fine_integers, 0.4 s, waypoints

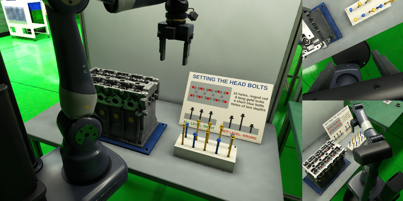R 391 -121 470, 0 0 -100, 5 -100 0, 77. Base. Camera -267 -494 718, 71 51 -48, 58 -81 1
39114,-12084,47049,31405,810,-48,7678,0,0,0

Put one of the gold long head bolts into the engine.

43643,-14284,31791,31148,4327,25,2678,16,18,-5
